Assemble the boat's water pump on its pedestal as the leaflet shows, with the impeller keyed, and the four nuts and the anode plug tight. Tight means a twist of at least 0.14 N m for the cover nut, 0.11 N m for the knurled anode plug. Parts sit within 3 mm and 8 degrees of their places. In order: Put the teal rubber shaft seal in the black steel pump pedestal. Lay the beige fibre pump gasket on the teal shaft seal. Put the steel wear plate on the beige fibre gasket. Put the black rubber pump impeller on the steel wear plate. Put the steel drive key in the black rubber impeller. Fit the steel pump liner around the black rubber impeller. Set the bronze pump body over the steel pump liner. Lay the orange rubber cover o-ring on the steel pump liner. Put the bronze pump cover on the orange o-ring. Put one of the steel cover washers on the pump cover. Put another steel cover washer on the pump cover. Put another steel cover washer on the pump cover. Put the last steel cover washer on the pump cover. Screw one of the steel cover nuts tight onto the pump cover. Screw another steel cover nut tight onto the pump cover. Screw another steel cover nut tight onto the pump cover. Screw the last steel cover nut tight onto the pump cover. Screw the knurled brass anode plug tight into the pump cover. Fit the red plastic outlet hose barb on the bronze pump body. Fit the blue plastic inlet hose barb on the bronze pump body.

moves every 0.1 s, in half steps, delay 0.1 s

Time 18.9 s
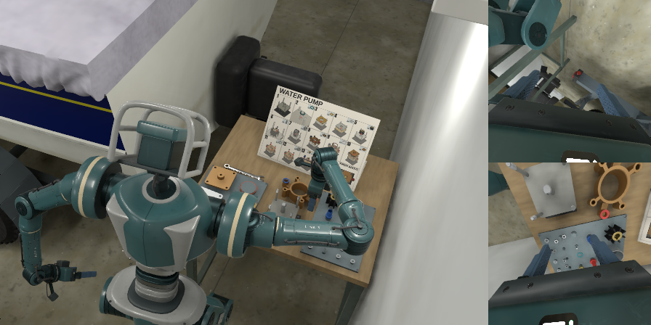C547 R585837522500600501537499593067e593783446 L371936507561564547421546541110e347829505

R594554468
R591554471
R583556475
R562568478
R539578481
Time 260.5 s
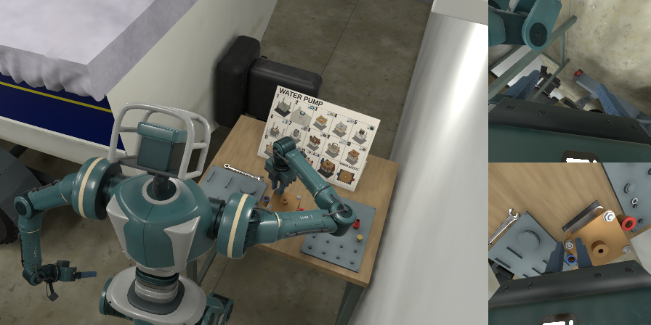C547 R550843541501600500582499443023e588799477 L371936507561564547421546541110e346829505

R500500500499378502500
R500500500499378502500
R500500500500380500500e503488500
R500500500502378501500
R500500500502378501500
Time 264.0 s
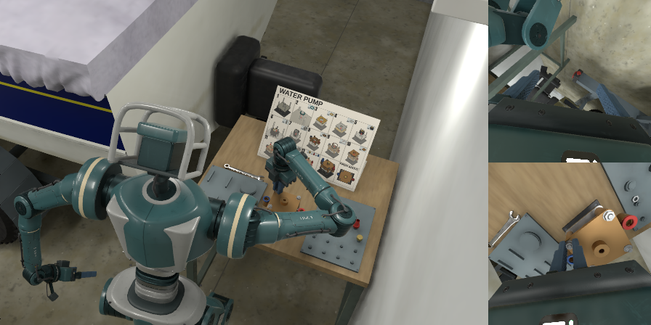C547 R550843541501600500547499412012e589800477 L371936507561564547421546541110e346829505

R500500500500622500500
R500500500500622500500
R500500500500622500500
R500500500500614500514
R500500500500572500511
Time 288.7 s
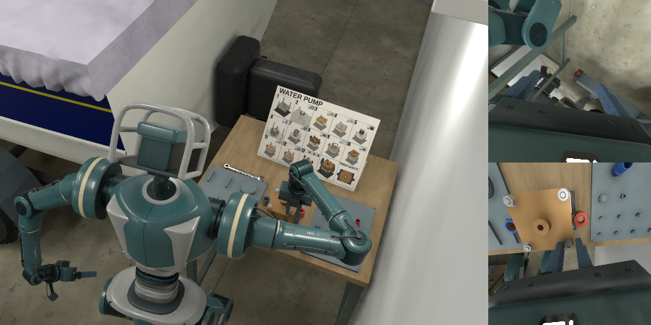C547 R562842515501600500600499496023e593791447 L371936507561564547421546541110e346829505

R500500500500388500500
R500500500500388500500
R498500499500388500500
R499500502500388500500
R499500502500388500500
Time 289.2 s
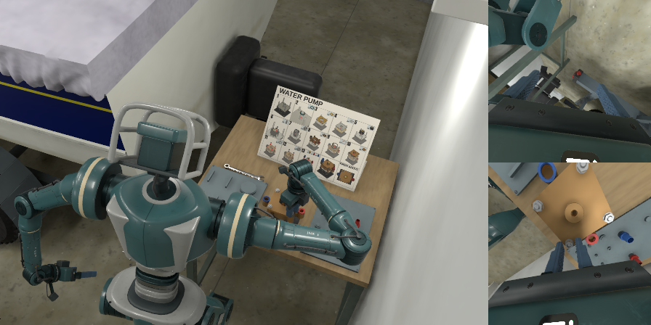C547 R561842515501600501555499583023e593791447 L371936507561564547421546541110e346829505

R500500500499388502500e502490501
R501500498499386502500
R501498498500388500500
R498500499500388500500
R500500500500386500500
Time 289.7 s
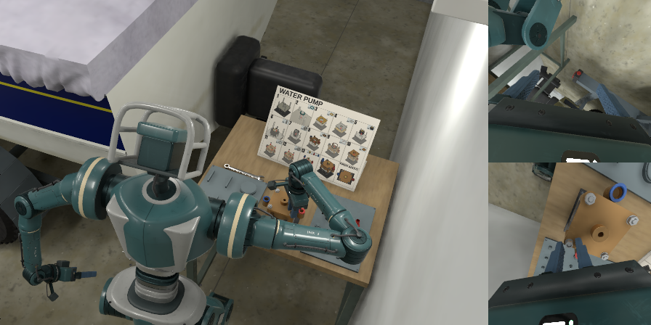C547 R561842515499600501457499590023e593790447 L371936507561564547421546541110e346829505

R500502500500388500500
R501502498500388500500
R500500500500404500485
R500500500500484500500
R500500500500570500500
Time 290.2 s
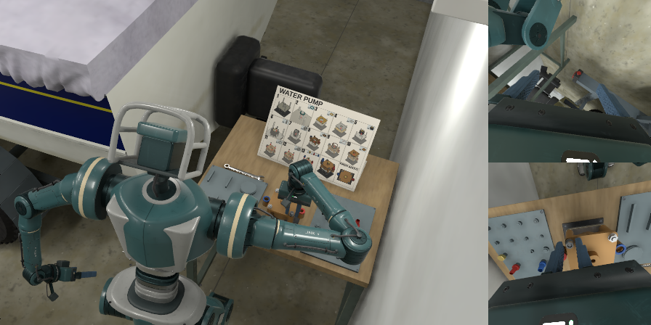C547 R561842515499600500402499521017e593790447 L371936507561564547421546541110e346829505

R501498498500612500500
R501498498500620500500
R501498498500622500500
R501498498500622500500
R500498500498622499500
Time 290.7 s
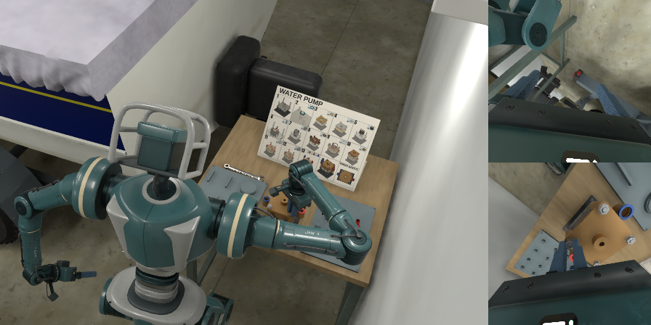C547 R561842515499600501467499594012e593790446 L371936507561564547421546540110e346829505

R500500500498622499500
R500500500500622500500
R500500500500622500500
R500500500500622500500
R500498500500622500500
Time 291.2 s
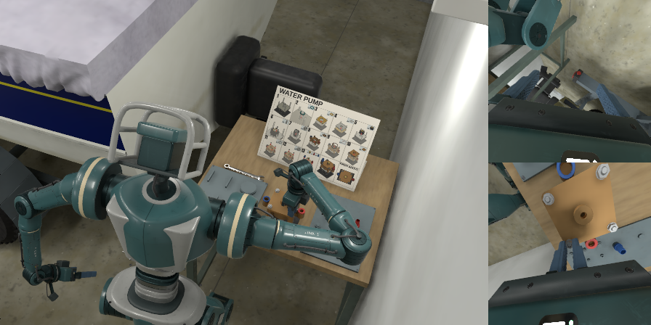C547 R561842515500600501570499571012e593791447 L371936507561564547421546541110e346829505

R500500500500622500500
R500500500500622500500
R500500500500622500500
R499500502500622500500
R500498500500622500500e500496500
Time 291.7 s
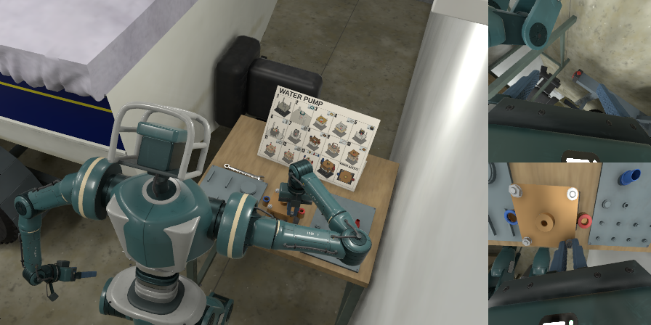C547 R561842515501600500594500467012e593791447 L371936507561564547421546541110e346829505

R500498500500622500500
R500498500498622499500
R500498500498622499500
R500498500500622500500
R500498500500622500500
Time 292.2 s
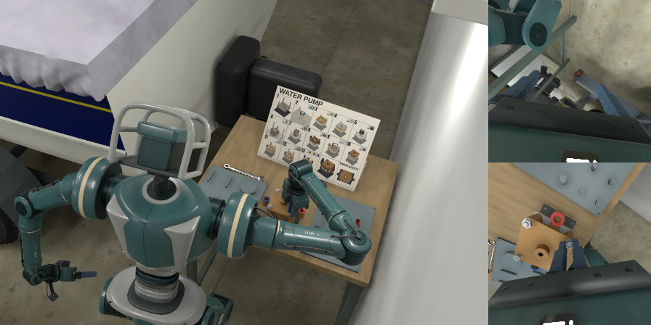C547 R561842515500600499512499401012e593791447 L371936507561564547421546541110e346829505

R500498500500622500500
R501498498500614500514
R501498498500572500511
hold
R500500500498504499500
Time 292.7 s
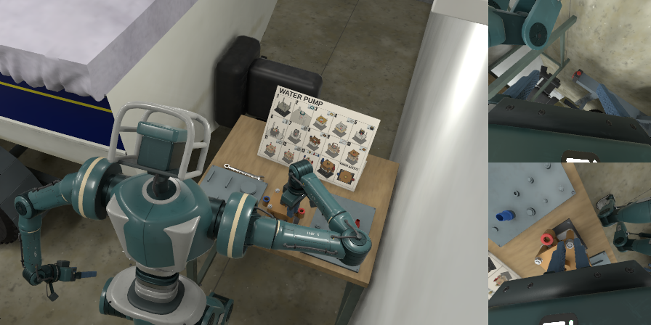C547 R561842514500600499431499428023e593791446 L371936507561564547421546541110e346829505

R500502500498492499500
R500502500500450500500
R500500500500404500500
R500498500500382500500
R500500500500378500500e501492498
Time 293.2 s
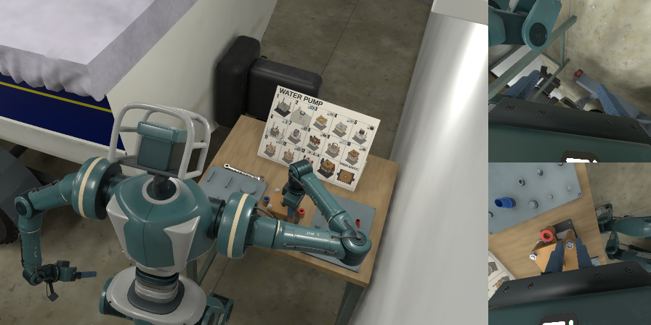C547 R561842514500600499471499404023e593791447 L371936507561564547421546541110e346829505

R498500499500378500500
R498500499500380500500
R498500499500378500500
R502500501500378500500
R502500501500378500500
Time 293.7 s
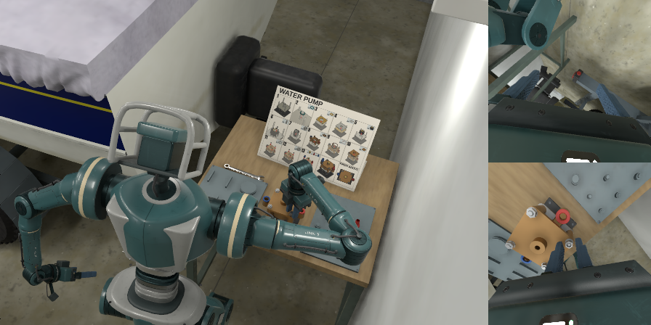C547 R561842514501600500573499432023e593790446 L371936507561564547421546541110e346829505

R502502501500378500500
R500502500500378500500
R500500500500378500500
R500500500500378500500
R499500502500380500500
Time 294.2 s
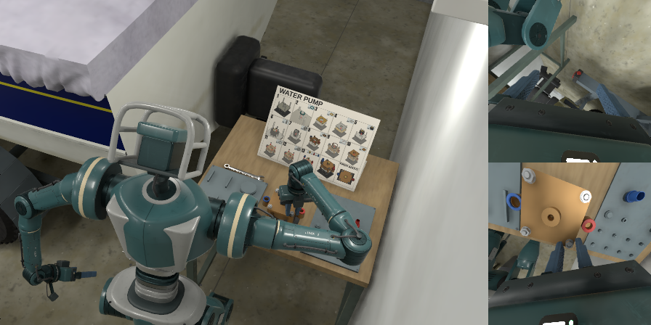C547 R561842515501600501593499536023e593790446 L371936507561564547421546541110e346829505

R499500502500380500500
R500500500500378500500
R500500500500378500500
R500500500500378500500
R500500500500378500500
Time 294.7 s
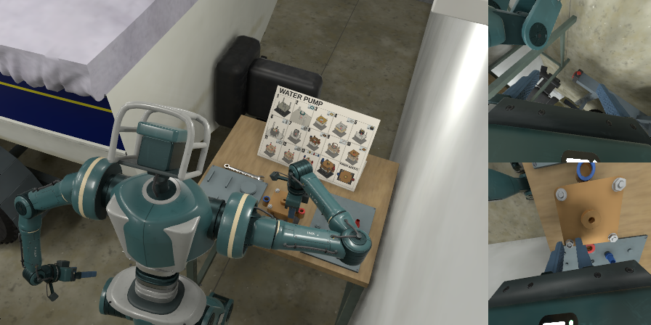C547 R561842515500600501508499600023e593791447 L371936507561564547421546541110e346829505

R500500500500378500500
R500498500500378500500
R500498500500378500500e500494503
R500500500498378499500
R500500500500388500500
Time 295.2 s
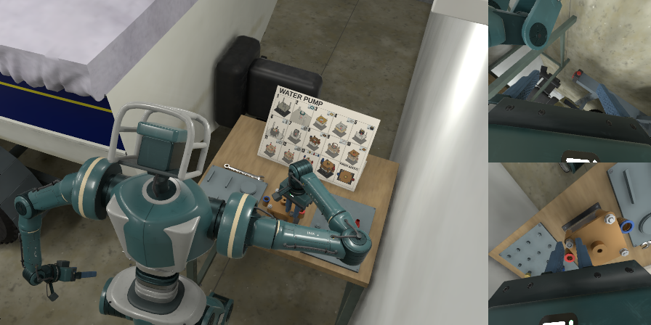C547 R561842515499600500414499551023e593790447 L371937507561564547421546540110e346829505

R500502500500428500500
R500500500500472500500
hold
hold
R501500498500550500485
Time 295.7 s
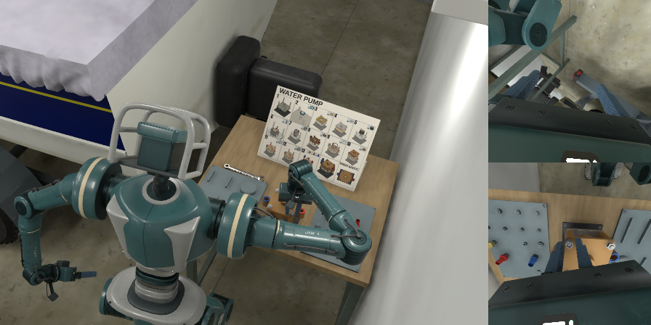C547 R561842515499600500400499509023e593790447 L371936507561564547421546541110e346829505

R501500498500600500500
R500500500500622500500
R500502500500622500500
R500502500500622500500
R500502500500622500500
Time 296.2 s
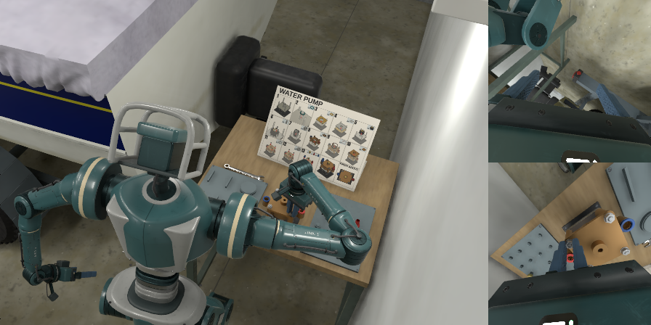C547 R561842515499600501446499584013e593790447 L371936507561564547421546541110e346829505

R500502500500622500500
R500502500500622500500
R500502500500622500500
R500502500500622500500
R500502500500622500490
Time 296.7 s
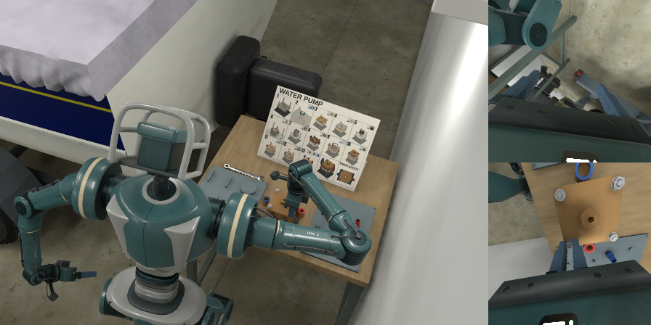C547 R561842515500600501553499585012e593791447 L371937507561564547421546541110e346829505

R500502500500622500500e501494498
R500502500500622500500
R500502500500622500500
R500502500500622500500
R500502500500622500500
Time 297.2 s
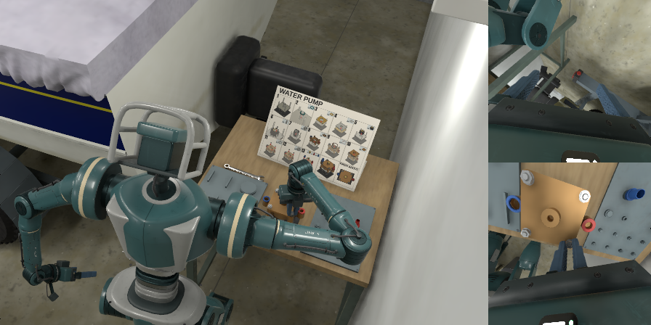C547 R561842515501600500599499490012e593790447 L371937507561564547421546541110e346829505

R500502500500622500500
R500502500500622500500
R500500500500622500500
R500500500500622500500
R501500498500622500500
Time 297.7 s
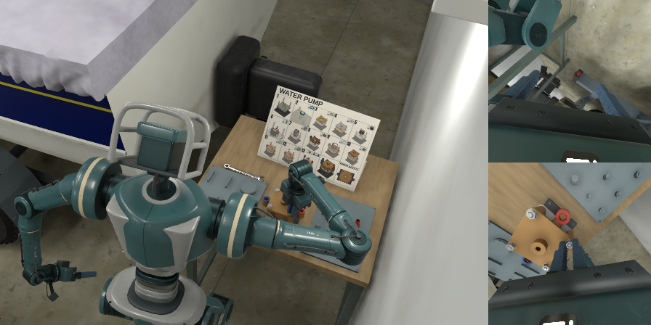C547 R561842515500600499534499406012e593791447 L371937507561564547421546541110e346829505

R501502498500622500500
R501502498500622500500
R501502498500614500514
R501502498500572500511
R500500500500528500500
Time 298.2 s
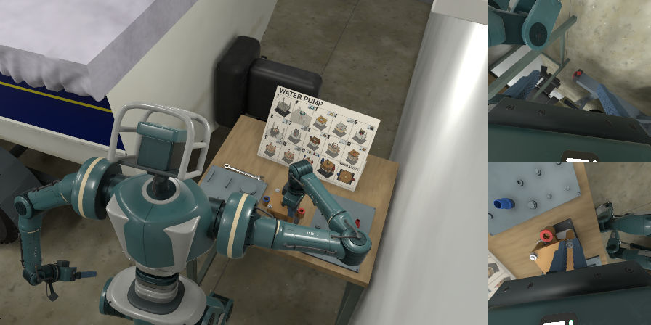C547 R561843514500600499435499424021e593791446 L371936507561564547421546541110e346829505

hold
R499498502500492500500
R502500501500450500500
R502500501500404500500
R500500500500382500500
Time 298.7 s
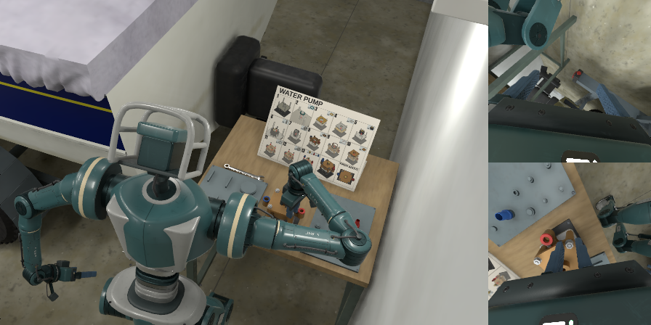C547 R561842514500600499450499413023e593791446 L371936507561564547421546541110e346829505

R498500499500378500500
R497500500500378500500e502494501
R499500502500378500500
R500500500500378500500
R501500498500378500500
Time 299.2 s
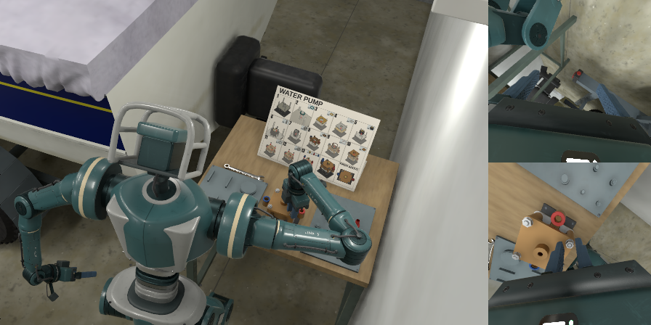C547 R561842515501600499556499417023e593790447 L371937507561564547421546541110e346829505

R500500500500378500500
R500500500500378500500
R500500500500378500500
R500500500500378500500
R500502500500378500500
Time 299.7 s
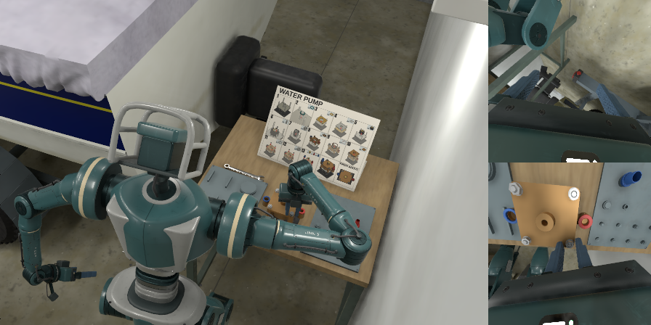C547 R561842515501600500599499514023e593791447 L371936507561564547421546541110e346829505

R500502500500378500500
R500500500500378500500
R500500500500378500500
R500500500500378500500
R500500500500378500500
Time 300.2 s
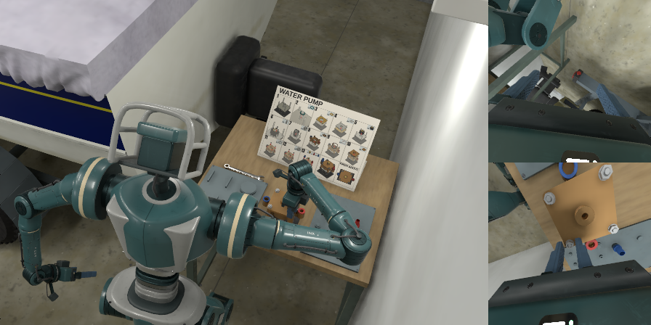C547 R561843515500600501530499595023e593791447 L371936507561564547421546541110e346829505

R500500500499378502500
R500500500499378502500
R500500500500378500500
R500500500500378500500
R500500500500380500500e500494503
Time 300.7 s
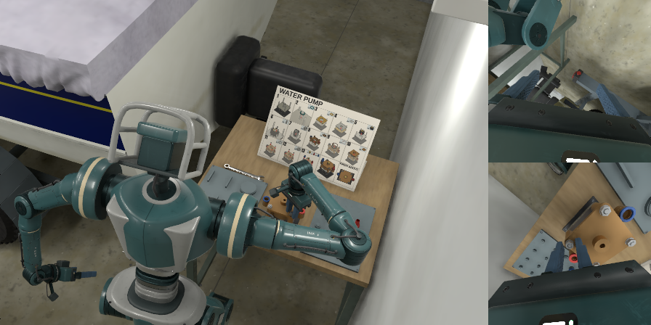C547 R561843515499600500427499569023e593791447 L371936507561564547421546541110e346829505

R502500501500394500485
R500498500500478500500
R500500500500568500500
R500500500500612500500
R500500500500622500500
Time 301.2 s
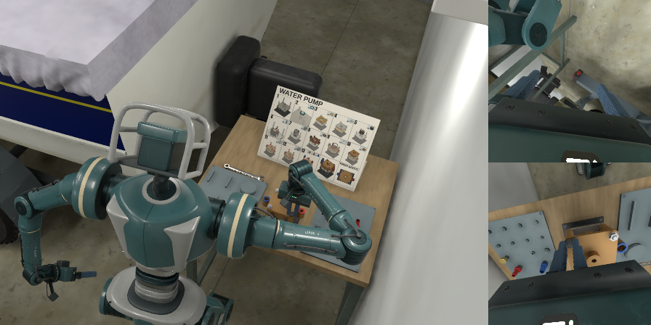C547 R561843515499600500415499553012e593790447 L371936507561564547421546541110e346829505

R500500500500622500500
R500500500500622500500
R500500500500622500500
R500500500500622500500
R500500500500622500500
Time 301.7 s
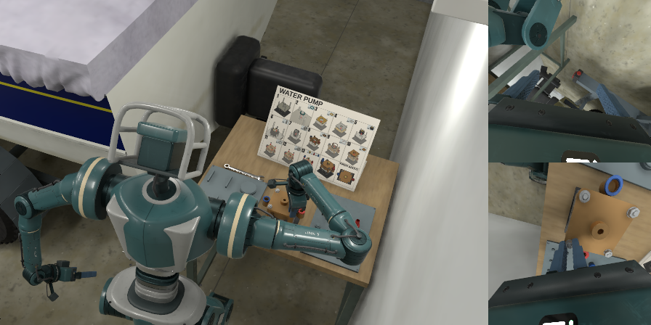C547 R561843515499600501511499599012e593790446 L371936507561564547421546541110e346829505

R500500500500622500500
R500500500500622500500
R500498500500622500500
R500498500500622500500
R500498500500622500500
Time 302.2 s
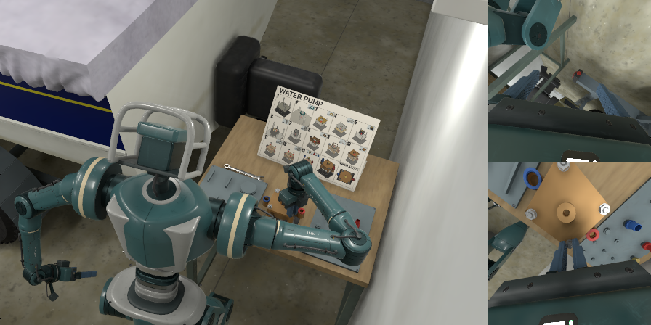C547 R561843515500600501594499533012e593791446 L371936507561564547421546541110e346829505

R500498500500622500500
R502500501498622499500e502494504
R500500500498622499500
R500500500500622500500
R500500500500622500500
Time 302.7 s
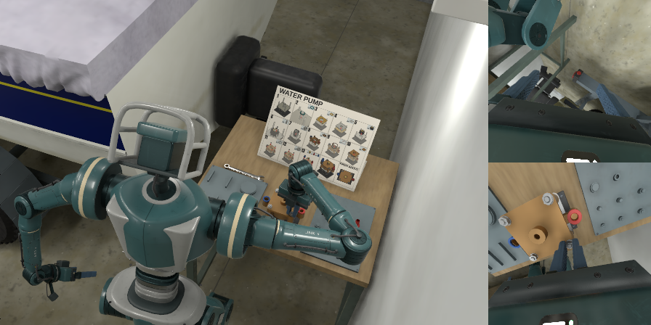C547 R561843515501600499571499430012e593790447 L371936507561564547421546541110e346829505

R502500501500622500500
R502500501500622500500
R502500501500622500500
R500500500500622500500
R500500500500614500514
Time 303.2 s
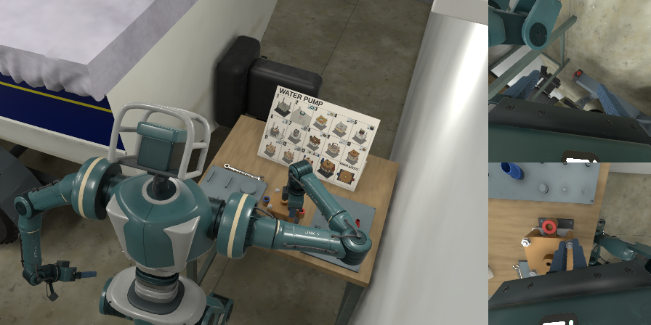C547 R561843514500600499468499405012e593790447 L371936507561564547421546541110e346829505

R500500500500572500511
hold
R500500500500504500500
hold
hold
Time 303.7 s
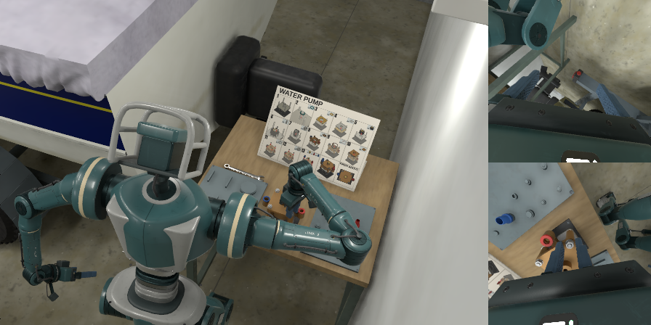C547 R561843514500600499431499428023e593790446 L371936507561564547421546541110e346829505

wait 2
R500500500500450500500
R500500500500400500500
R500500500500380500500
R500498500500380500500
R500498500500378500500
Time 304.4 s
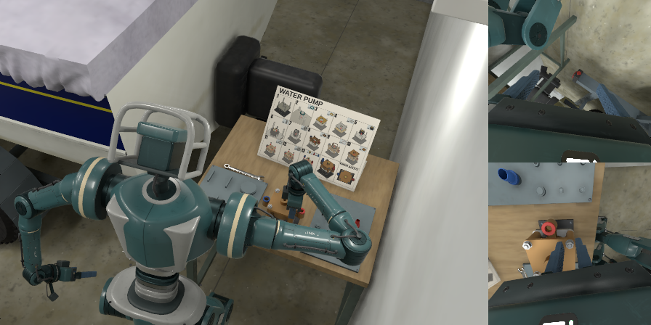C547 R561843515500600499503499400023e593791447 L371936507561564547421546541110e346829505

R500500500500378500500
R500500500500378500500
R500500500500378500500
R498500499500378500500
R498500499500378500500
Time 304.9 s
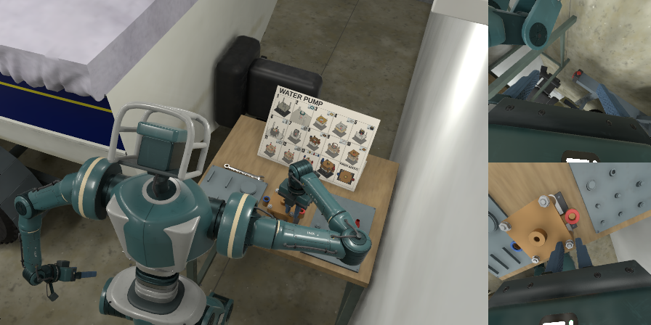C547 R561843515501600499591499459023e593791447 L371936507561564547421546541110e346829505

R500500500500378500500
R500500500500378500500
R500500500500378500500
R500500500500378500500
R500500500500378500500
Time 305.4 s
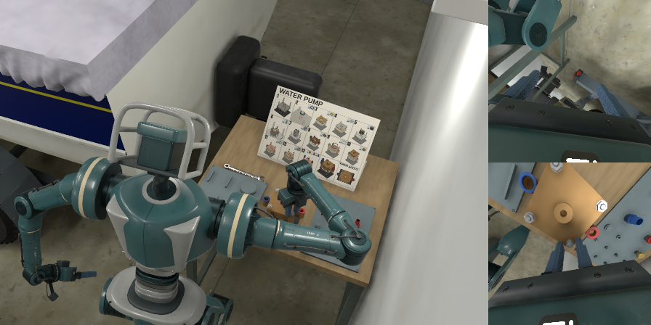C547 R561843515501600501576499565023e593791447 L371936507561564547421546541110e346829505

R500500500500380500500
R501500498500380500500e501492496
R503502500499378502500
R502500501499378502500
R500502500500378500500
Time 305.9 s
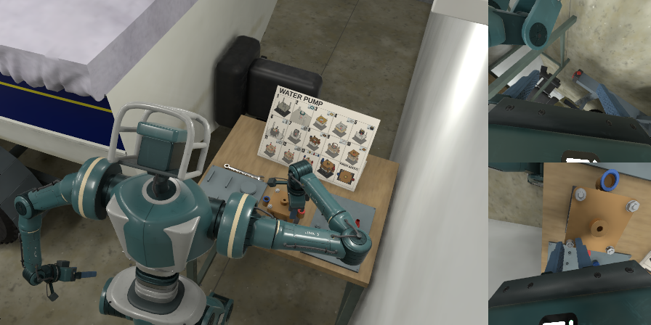C547 R561843515499600500475499597023e593790447 L371936507561564547421546541110e346829505

R500502500500378500500
R500502500500378500500
R500500500500378500500
R500500500500386500477
R500500500500426500500
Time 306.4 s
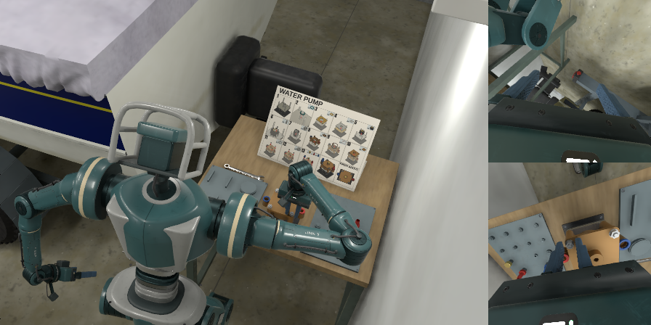C547 R561843514499600500402499522018e593790446 L371936507561564547421546541110e346829505

hold
hold
R500500500500508500500
R500500500500546500500
R500500500500588500500
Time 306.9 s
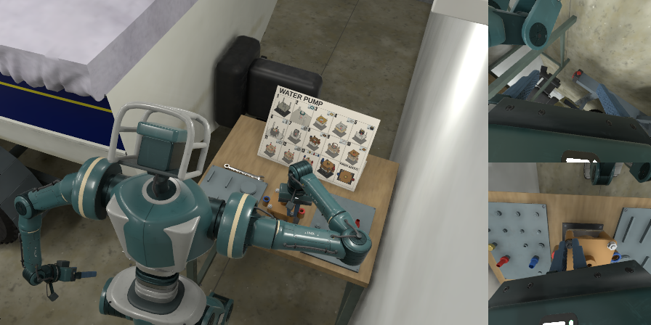C547 R561843515499600500403499523012e593791446 L371936507561564547421546541110e346829505

R500498500500610500500
R500498500500614500500
R500498500500614500500
R500498500500614500500e500494503
R502498501500614500500
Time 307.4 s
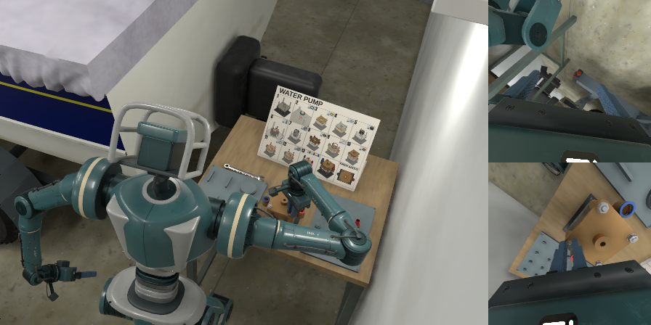C547 R561843515499600501470499595012e593790447 L371936507561564547421546541110e346829505

R502498501500614500500
R500498500500614500500
R500498500500614500500
R500498500500612500500
R500498500500614500500
